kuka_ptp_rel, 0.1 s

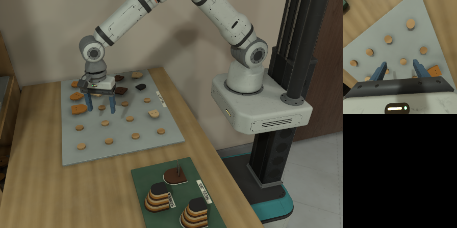R joints -8 38 88 1 54 122, 652 89 105, 0 1 -100, 91 -41 -1, 73. Torso joints 455. Base. Camera 630 1005 709, -20 -79 -58, -97 25 0

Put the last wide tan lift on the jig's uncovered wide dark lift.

PTP_REL {A1 1.75, A2 1.56, A3 -2.84, A4 -0.09, A5 1.49, A6 7.57}
